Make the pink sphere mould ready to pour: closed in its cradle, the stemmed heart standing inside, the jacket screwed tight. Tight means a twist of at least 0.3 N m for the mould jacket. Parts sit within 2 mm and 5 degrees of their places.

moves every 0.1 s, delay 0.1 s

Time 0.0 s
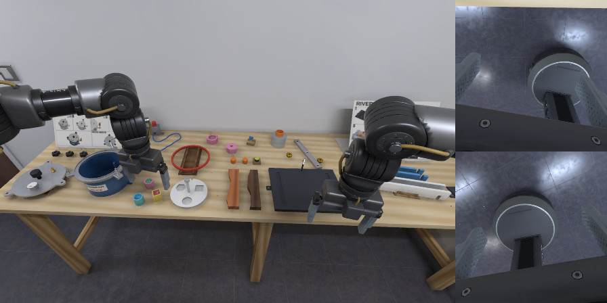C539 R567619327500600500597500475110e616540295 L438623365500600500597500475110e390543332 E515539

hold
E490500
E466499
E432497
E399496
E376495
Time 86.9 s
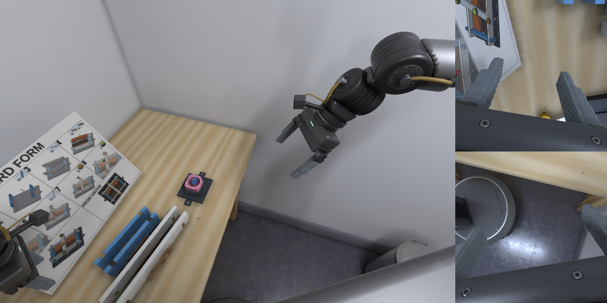C548 R537607341450586493486500599110e627538320 L391639278501600500574500432063e345546251 E486549

L470501465500505500503
L468502463500504500500
L469501464500504500500
L469501465500504501500
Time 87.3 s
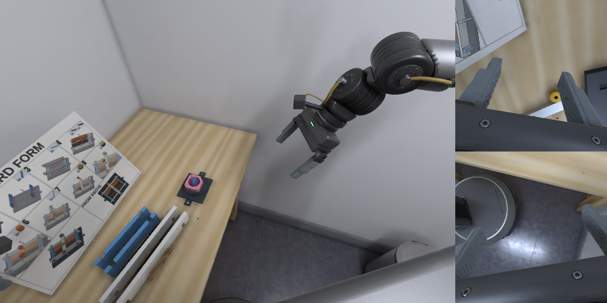C548 R537607341450586493486500599110e627538320 L380639265501600500569499428066e340548228 E486549

L470500466500504501500
L472500465500505500500
L474500463500505500503
L476500461500505500500
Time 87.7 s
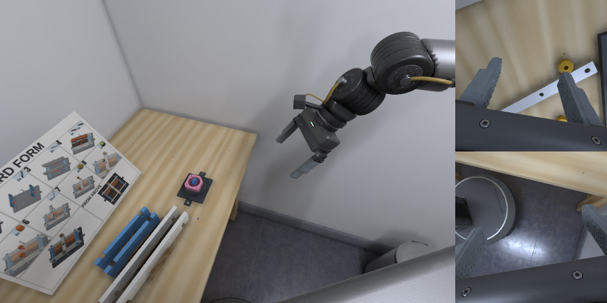C548 R537607341450586493486500599110e627538319 L368639252501600500565499424066e342552204 E486549

L477500460500505501500e516501449
L478500460499506501500e517492452
L478501459499508501500e518486457
L479501459500508500500e521485456
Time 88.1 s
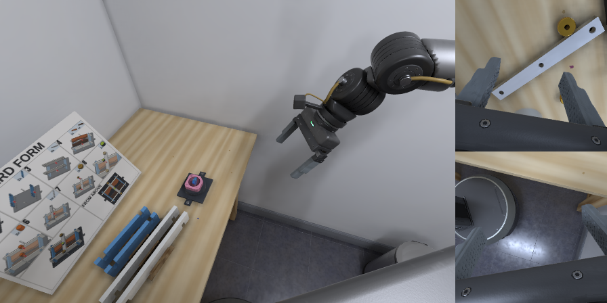C548 R537607341450587493486500599110e628538320 L360640237501600500559499419069e348553183 E486549

Re500499500 L479501457500508500500e522479460
L480499457500508500503e522475465
L481498456500509500500e523476468
L481498456500508500500
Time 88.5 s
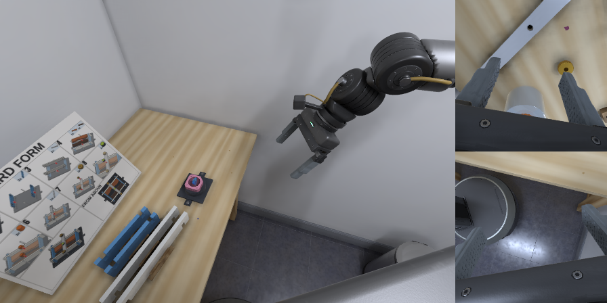C548 R537607341450587493486500599110e627538320 L352640221501600499549499413070e356546168 E486549

L481500455500508501500
L483501455500508501500
L486501457500508500500
L487501458500510500500
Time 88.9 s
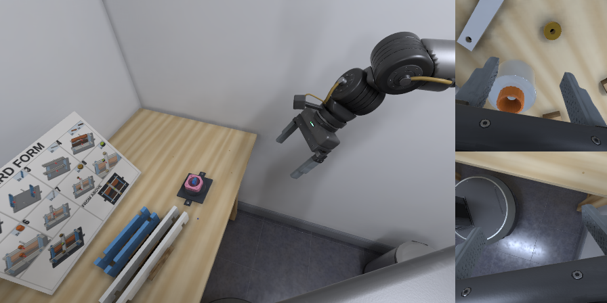C548 R537607341450587493486500599110e627538320 L345640204500600500540499408072e365540157 E486549

L486501459500511500503e520496481
L484501457500512500500
L483501456500511500504
L484501455500512500500
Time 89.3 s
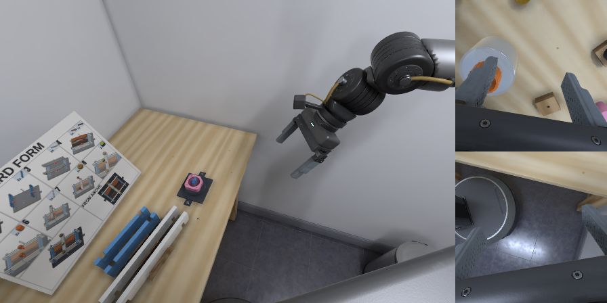C548 R537607341450587493486500599110e627538320 L340640188501600500526500403076e372538150 E486549

L485500455500512501500
L486501455500512501500e511496492
L486502456500512501500e508499494
L487503457500512500503e505500496
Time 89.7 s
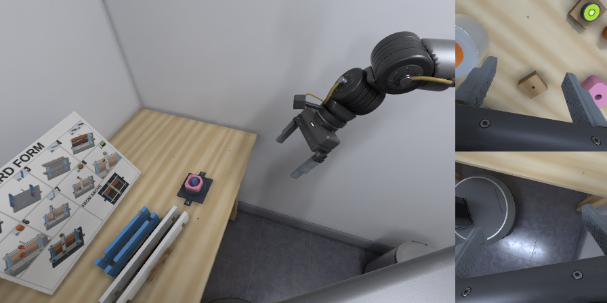C548 R537607341450587493486500599110e627538320 L334640171500600500511500401076e377535146 E486549

L487502458500512500500
L487502459500512500500
L487502461499512500500
L487503461499511500500
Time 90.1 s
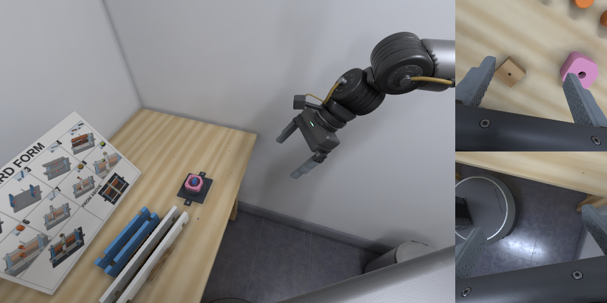C548 R537607341450587493486500599110e627538320 L329642155501600500495500400079e378535146 E486549

L487506461499510501500
L487514461500509501503
L488521464500508500500
L490523472500506500500
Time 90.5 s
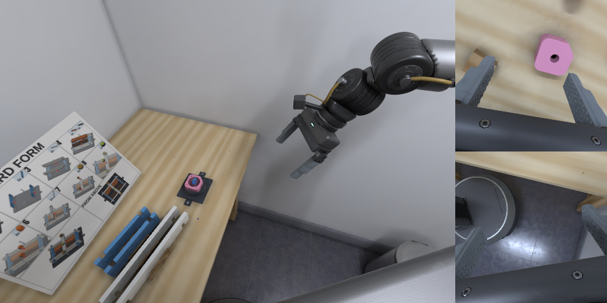C548 R537607341450586493486500599110e627538320 L324645140500600500481500402082e375537148 E486549

L493520480499504500500
L497512490
L499505496
L500500499500500501500
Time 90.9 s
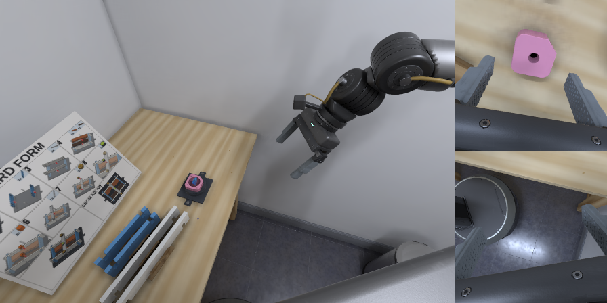C548 R537607341450587493486500599110e628538320 L322652133501600500477500403082e372545150 E486549

hold
hold
L501503500
L502506499500500500497
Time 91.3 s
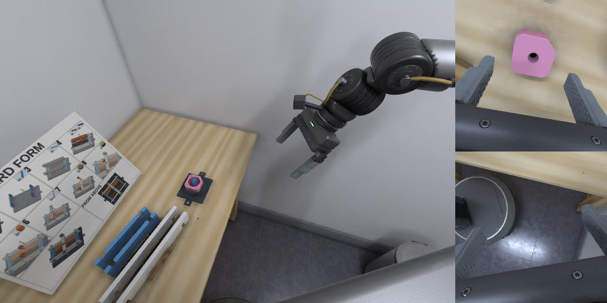C548 R537607341450587493486500599110e627538320 L322652133500600500477500403082e372545150 E486549

L503510498
L503513496500500500496
L503515497
L502516499
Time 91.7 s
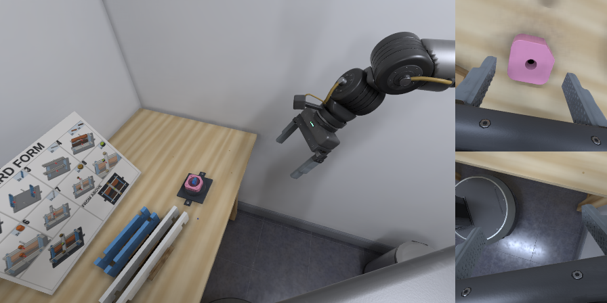C548 R537607341450587493486500599110e627538320 L323656132500600500477500403077e372548150 E486549

L500515500e501517500
L500515500500499500497e501519500
L500514500e501519500
L500514499
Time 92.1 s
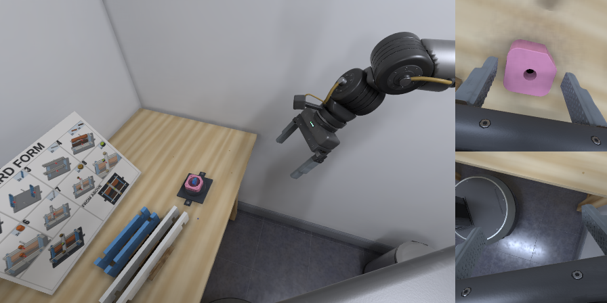C548 R537607341450587493486500599110e627538320 L323662132500600500477500403074e372554150 E486549

L501512500
L501509500
Le501507499
L500501500
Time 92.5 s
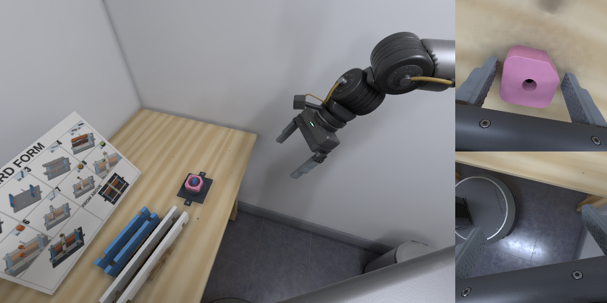C548 R537607341450587493486500599110e628538320 L323666132500600500477500403074e372559150 E486549

hold
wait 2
L500500500500500500460
L500500500500500500460
L500500500500500500460
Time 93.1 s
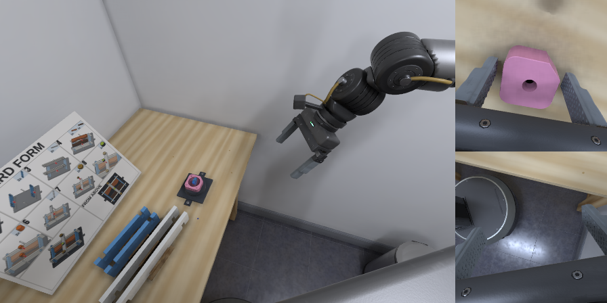C548 R537607341450587493486500599110e627538320 L323666132500600500477500403073e372560150 E486549

L500500500500500500460
L500500500500500500490
L500500500500500500490
L500500500500500500490
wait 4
L500498500
L500497500
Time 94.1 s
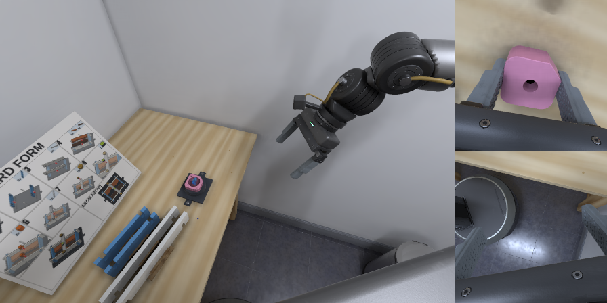C548 R537607341450587493486500599110e627538320 L323666132500600500477500403056e372560150 E486549

L500495500e503499498
L500493500e504500497
L500491500
L500490500
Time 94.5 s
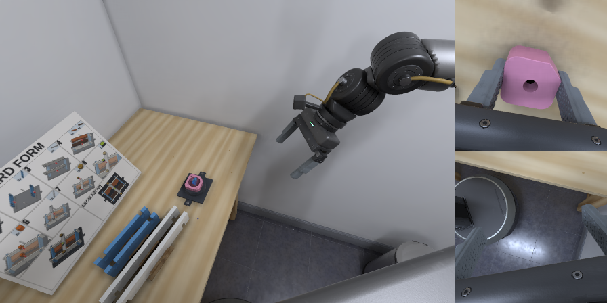C548 R537607341450587493486500599110e627538320 L323665132500600500477500403056e373560150 E486549

L500491500
L500492501
L500493500
L499494500
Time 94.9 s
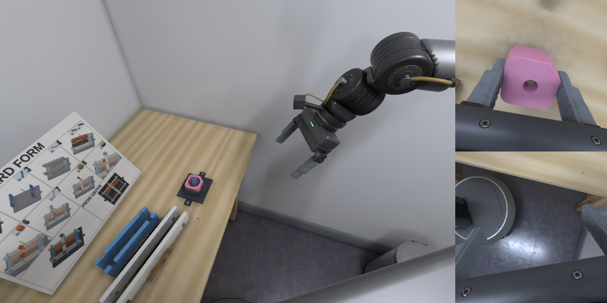C548 R537607341450587493486500599110e627538320 L323661132500600500477500403056e373557149 E486549

hold
hold
hold
L500490500
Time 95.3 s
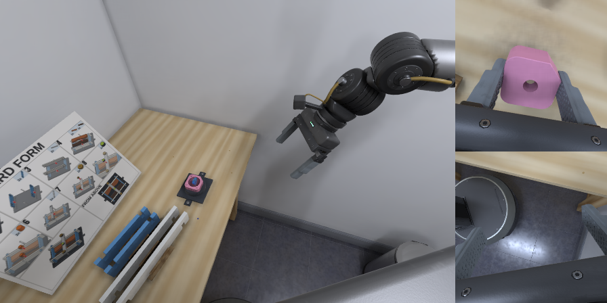C548 R537607341450587493486500599110e627538320 L323660132500600500477500403056e373556149 E486549

L500480501500498500500
L503470506500496500500
L506467512500495500500
L510468521500493500500
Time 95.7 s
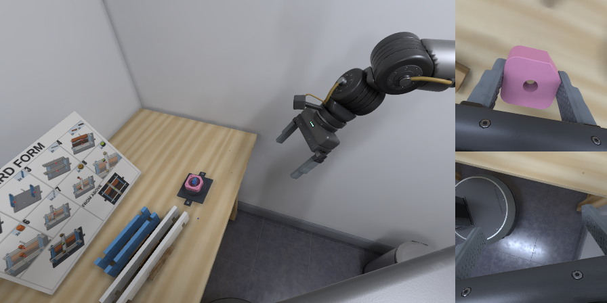C548 R537607341450587493486500599110e628538320 L324652133500600500481500402056e375551147 E486549

L513474529500491500500
L515481537501490500500
L517486541501490500500e515494490
L518490546500490500500e512499492
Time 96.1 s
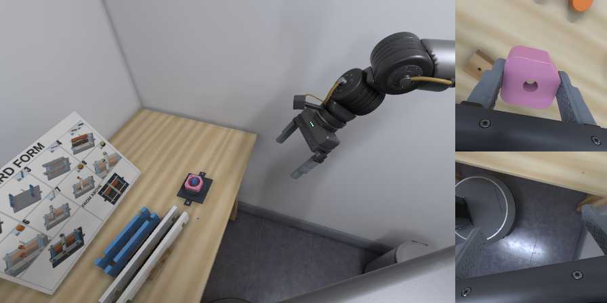C548 R537607341450587493486500599110e627538320 L328643145500600500492500400056e381542143 E486549

L517493549500490500500
L517497549500490500500
L516498548501490499500
L516500545501491499500
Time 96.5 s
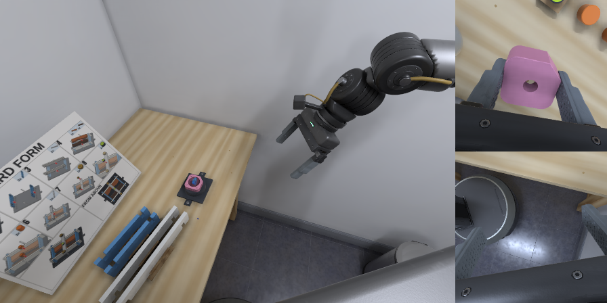C548 R537607341450587493486500599110e627538320 L335641163499600499505499400056e384542141 E486549

L515501543501491499500
L515501543500491500500
L514500545500491500500e484498511
L514500546500492500500e480497515
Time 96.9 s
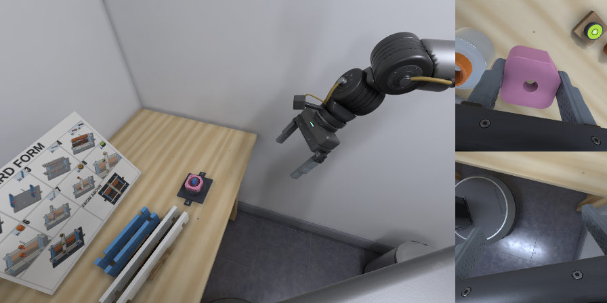C548 R537607341450587493486500599110e627538320 L340641179500600499517500402056e381544143 E486549

L514500545500492500500
L514500544501492500500
L513500543501491500500
L514500543501491499500
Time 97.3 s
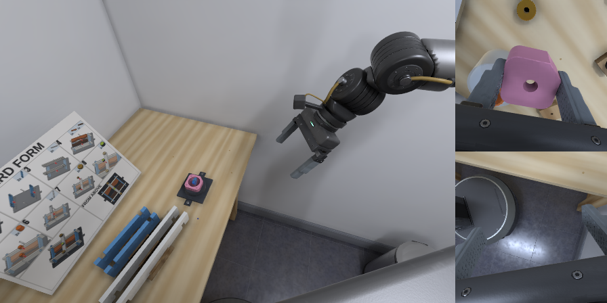C548 R537607341450587493486500599110e627538319 L346641196499600500528500404056e373543149 E486549

L515499544500490499500
L515499543500490500500e472500532
L515499543500490500500e472499534
L517500543500490500500e472500536
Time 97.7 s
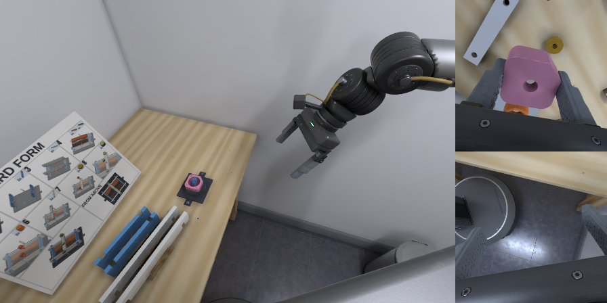C548 R537607341450587493486500599110e627538320 L351641213499600500540500408056e364545158 E486549

L517501543500490500500e473506538
L517501542500490500500
L517500542500490499500
L519499542500490499500
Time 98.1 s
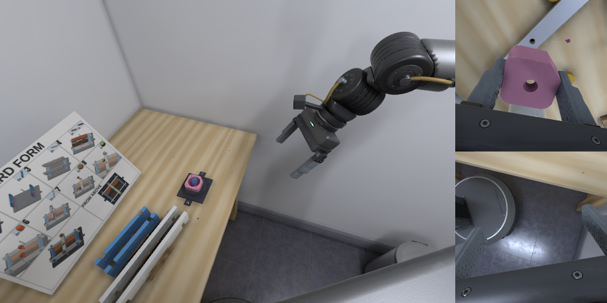C548 R537607341450587493486500599110e627538320 L357641229500600500552500414056e353546173 E486549

L521498541500490500500
L523498540500491500500
L524498538500493500500
L525499537500494500500
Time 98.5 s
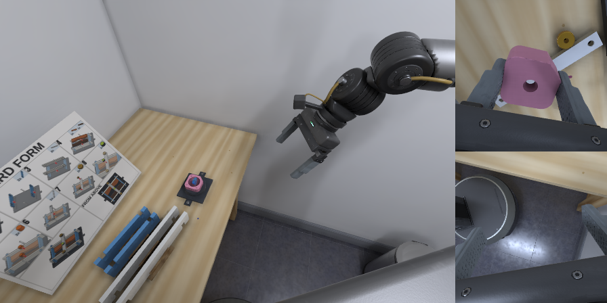C548 R537607341450587493486500599110e627538320 L365640244500600500562500422056e345549190 E486549

L526500538501495500500
L527500538500496500500
L529501539500496500500e495507563
L531501538500496500500e499503565
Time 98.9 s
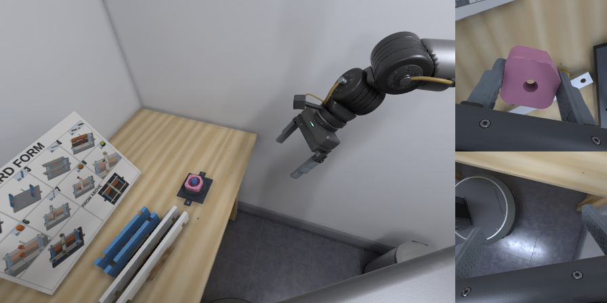C548 R537607341450587493486500599110e627538320 L375641259500600500567500426056e341554211 E486549

L531501537500495500500e503497565
L531501534500495500500e507494563
L530501534500495500500e511487564
L529501533500496500500e514485561
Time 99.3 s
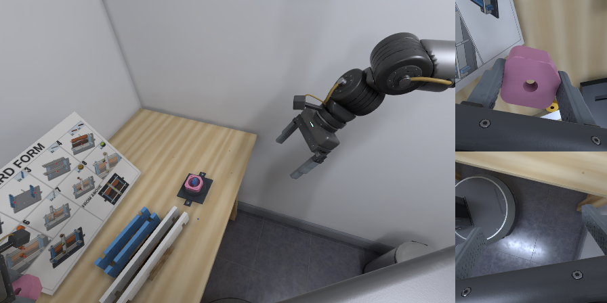C548 R537608341450587493486500599110e627538320 L387642272500600500572500430056e341554235 E486549

Re499500500 L529499534500496499500e518483557
L530499535500496499500e521486554
L531499536501495500500
L531500535501495500500
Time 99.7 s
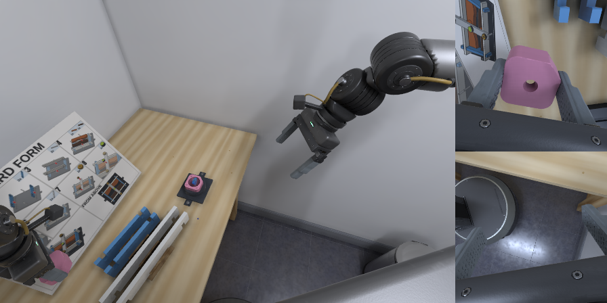C548 R537607341450587493486500599110e627538320 L398642286500600499575499434056e348548258 E486549

L530501533500495500500
L530500531500495500500
L531499530500494500500
L533498530501494500500
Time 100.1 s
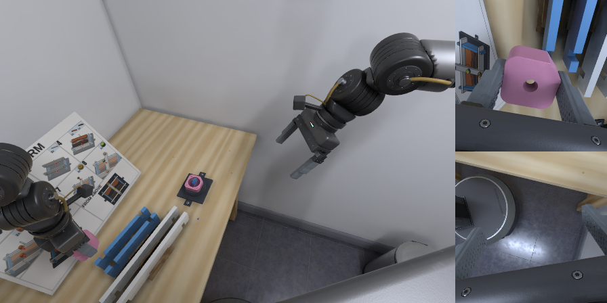C548 R537608341450587493486500599110e627538320 L409642298500600499580500440056e358548275 E486549

L535498531501495500500
L536499531500495500500e535499535
L536499530500495499500e534498531
L535499530500495500500e533499529
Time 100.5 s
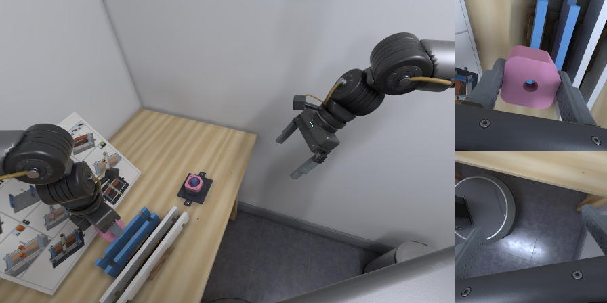C548 R537607341450587493486500599110e627538320 L422642310500600499584500446056e370548289 E486549

L533499530501495500500e535499526
L533499530500494500500
L533499531501494500500
L534499531500495500500
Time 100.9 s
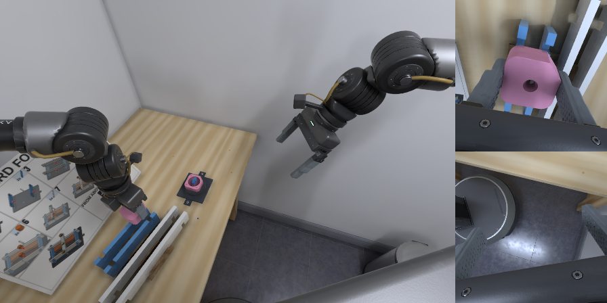C548 R537607341450587493486500599110e627537320 L435641321500600499588500452056e383547300 E486549

L534501532501495500500
L535501533500495499500e542495519
L536500534501495500500e545492518
L536499535501495500500e547493517
